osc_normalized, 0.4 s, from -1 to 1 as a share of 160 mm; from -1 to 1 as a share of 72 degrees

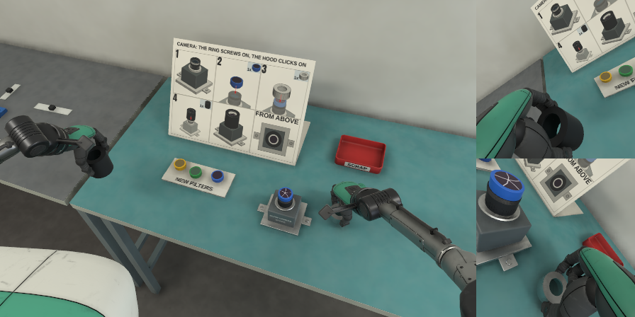R 523 -424 816, 0 0 -100, 98 17 0, 26, tips 15 19 124, 15 76 125, 6 45 63, -10 43 56, -22 42 51. L 595 179 972, 0 0 -100, -99 17 0, 49, tips 16 -13 124, 24 -78 125, 7 -76 125, -10 -43 56, -22 -42 51. Camera 30 -218 1636, 64 5 -77, 1 -100 -6

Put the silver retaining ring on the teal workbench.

[0.000, -0.013, -0.025, 0.000, 0.000, 0.000, 0.76, 0.000, 0.000, 0.000, 0.000, 0.000, 0.000, 0.000, 0.000, 0.000, 0.000, 0.000, 0.000, 0.000, 0.000, 0.000, 0.000, 0.000, 0.000, 0.000, 0.000, 0.000, 0.28, 0.000, 0.000, 0.000, 0.000, 0.000, 0.000, 0.000, 0.000, 0.000, 0.000, 0.000, 0.000, 0.000, 0.000, 0.000]
